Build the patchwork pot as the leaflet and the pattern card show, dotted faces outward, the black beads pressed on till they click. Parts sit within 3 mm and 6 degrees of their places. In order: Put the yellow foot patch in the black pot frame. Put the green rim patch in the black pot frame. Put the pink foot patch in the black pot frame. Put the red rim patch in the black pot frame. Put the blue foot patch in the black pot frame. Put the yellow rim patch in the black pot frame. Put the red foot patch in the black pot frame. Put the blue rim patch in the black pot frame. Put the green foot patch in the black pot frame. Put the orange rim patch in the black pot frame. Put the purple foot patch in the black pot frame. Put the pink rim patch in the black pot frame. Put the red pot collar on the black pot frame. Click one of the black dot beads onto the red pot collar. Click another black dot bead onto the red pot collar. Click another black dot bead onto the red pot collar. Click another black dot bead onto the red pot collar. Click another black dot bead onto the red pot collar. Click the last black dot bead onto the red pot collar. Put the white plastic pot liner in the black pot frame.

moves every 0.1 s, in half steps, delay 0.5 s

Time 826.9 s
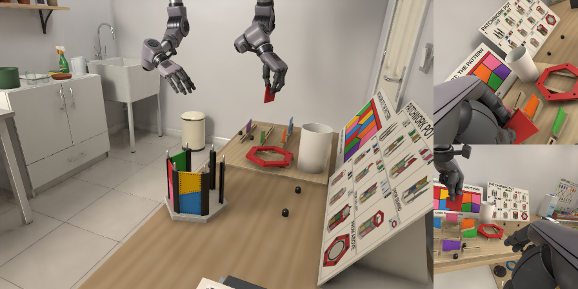C523 R471563531546589499545476414096t515488623i526605624m505606625r484606622l460602603e452506624 L553558513500600500429500570000t515461624i521448625m505447624r488457556l472460551e553502610

hold
hold
B501500500
B505500500
L500500500 B511500500
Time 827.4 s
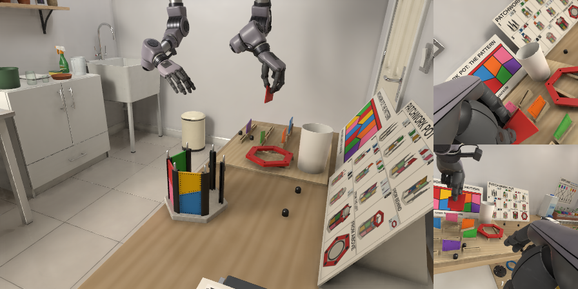C523 R471563531546589499545476414096t515488623i526605624m505606625r484606622l460602603e452506624 L553558512500600500420500560000t515461624i521448625m505447624r488457556l472460551e550503607

B519500500
B528500500
B536500500
B542500500
B548500500
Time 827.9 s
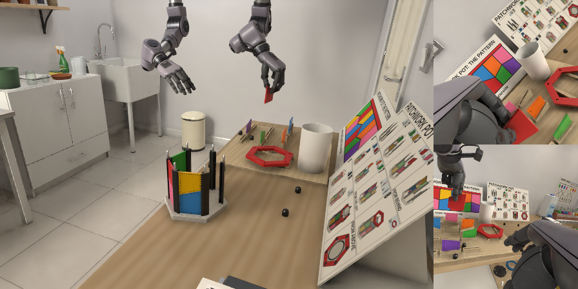C523 R470563530547589499545476414096t515488623i526605624m505606625r484606622l460602603e452506624 L552558511500600500420500560000t515461624i521448625m505447624r488457556l472460551e549503606

B554499500
B559499499
B563500499
B566500500
B568500500
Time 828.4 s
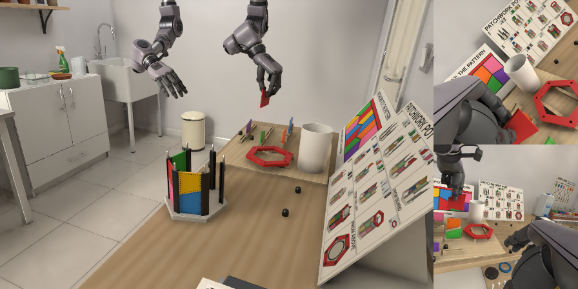C523 R463563513547589499545476414096t515488623i526605624m505606625r484606622l460602603e446506609 L545558494500600500420500561000t515461624i521448625m505447624r488457556l472460551e544503591

B569500500
B569500500
B569499500
B568499499
B565500499
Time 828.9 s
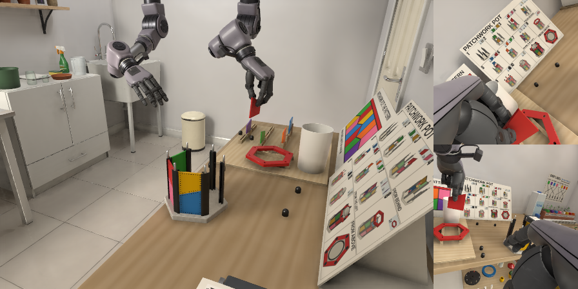C523 R449563477546589499544476414096t515488623i526605624m505606625r484606622l460602603e430506571 L531558459500600500421500561000t515461624i521448625m505447624r488457556l472460551e528503553

B563500500
B559500500
B554500500
B548500500
B541500500
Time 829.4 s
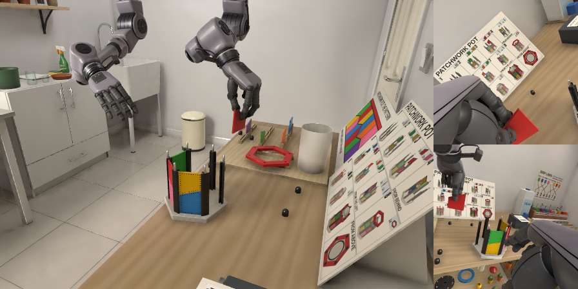C523 R434563443546589499544476414096t515488623i526605624m505606625r484606622l460602603e416506536 L516558424500600500421500561000t515461624i521448625m505447624r488457556l472460551e514503519

B534499500
B527499500
B519500500
B512500500
Lt503485495i499511496m500505498
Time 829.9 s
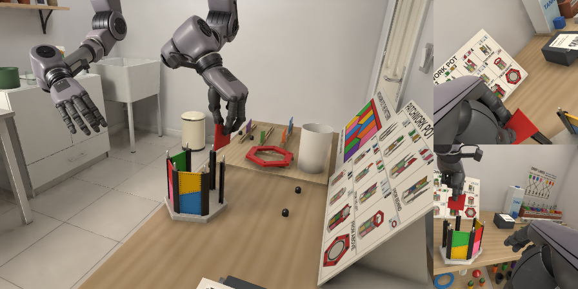C523 R424563418546589499544476414096t515488623i526605624m505606625r484606622l460602603e407506514 L506558399500600500421500561000t515461624i521448625m505447624r488457556l472460551e505503496

L500500502
hold
hold
hold
hold
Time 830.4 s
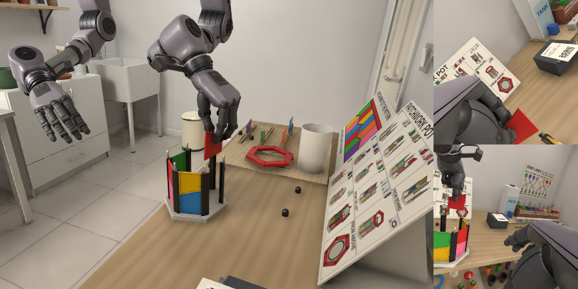C523 R420563408547589499544476414096t515488623i526605624m505606625r484606622l460602603e402506502 L502558389500600500421500561000t515461624i521448625m505447624r488457556l472460551e500503484

hold
L500500500500500498500
L500502502497500494500
L500504504497498492500
L501506506497498494500
L500504504497498494500
L502504504497498492500
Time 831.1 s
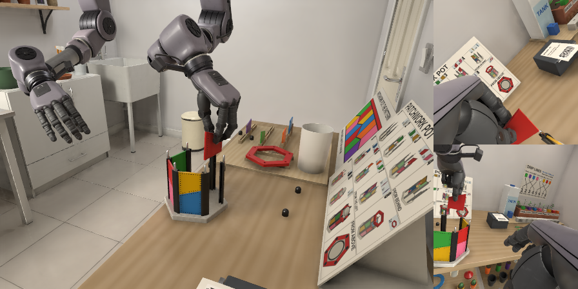C523 R420563408546589499544476414096t515488623i526605624m505606625r484606622l460602603e402506502 L502558389501600500421500561000t515462624i521448626m505447625r488457556l472460551e499503484

L500508502
L500510502500500498500
L500512500
L500512500
L500510500
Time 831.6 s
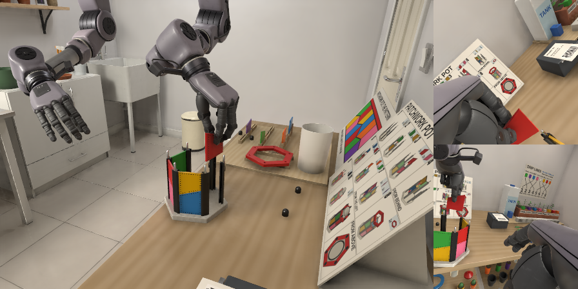C523 R420563408546589499544476414096t515488623i526605624m505606625r484606622l460602603e402506502 L503559390506600498420506560000t515462624i521448626m505447625r488457556l472460551e498503485

L500510498
L500512498
L500512500
L500508502
hold
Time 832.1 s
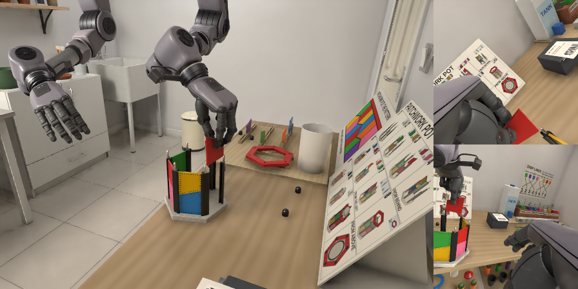C523 R420563408546589499544476414096t515488623i526605624m505606625r484606622l460602603e402506502 L503562390508600498420508559000t515462624i521448626m505447625r488457556l472460551e497503485

hold
hold
hold
hold
hold
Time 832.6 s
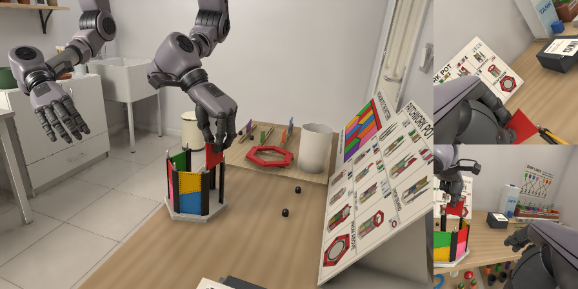C523 R420563408546589499544476414096t515488623i526605624m505606625r484606622l460602603e402506502 L503564390508600498420508559000t515462624i521448626m505447625r488457556l472460551e497503484

L500500502
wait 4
L500502500
L500504500500500498500
L500506498
L500506498
hold
L500502500
L500504500498500502500
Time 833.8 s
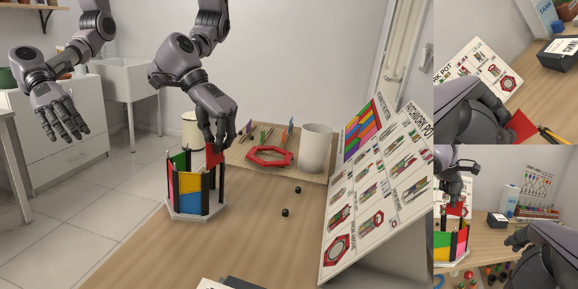C523 R420563408546589499544476414096t515488623i526605624m505606625r484606622l460602603e402506502 L503565390508600498420508559000t515462624i521448626m505447625r488457556l472460551e497503484

L500504500
L502504502496500502500
L502506502496500502500
L502504502496500502500
L500504502496500502500
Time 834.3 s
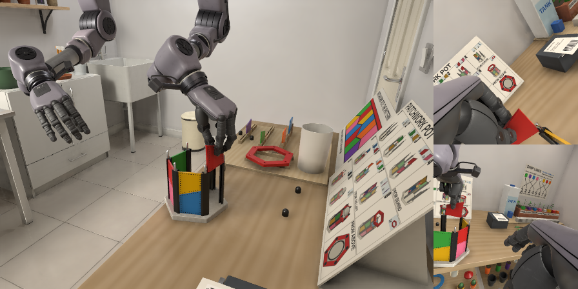C523 R420563408546589499544476414096t515488623i526605624m505606625r484606622l460602603e402506502 L503566390509600498420509559000t515462624i521448626m505447625r488457556l472460551e497503484

L502506502
L502508502498500502500
L502506500
L502504500
L502504500498500500500
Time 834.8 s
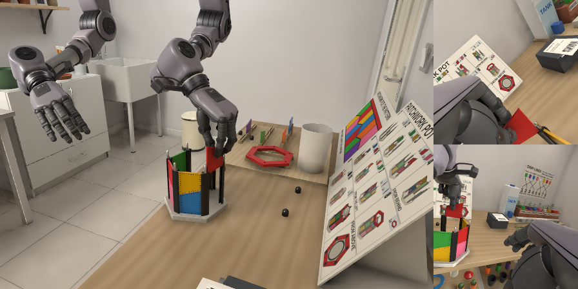C523 R420563408546589499544476414096t515488623i526605624m505606625r484606622l460602603e402506502 L503567390507600495420509559000t515462624i521448626m505447625r488457556l472460551e499503485

L500506500
L500510500
L500510500
L500510500
L500512500
